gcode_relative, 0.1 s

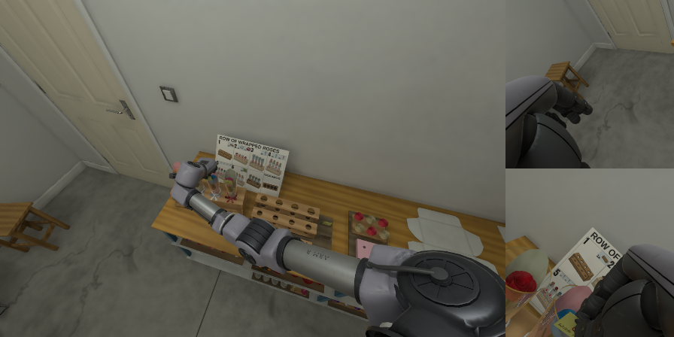R 699 -294 330, 5 -9 -99, 57 -81 11, 0, tips 15 39 125, 21 50 126, 5 50 125, -11 41 62, -27 39 56. L 476 359 333, 0 0 -100, -100 0 0, 96, tips 15 12 123, 26 -105 124, 5 -106 125, -16 -106 122, -40 -102 103. Base. Head -48 52. Camera 210 -56 1024, 41 -46 -79, -74 -67 0

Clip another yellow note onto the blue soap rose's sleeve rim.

T1 G91 G1 X0.3 Y0.1 Z-0.9
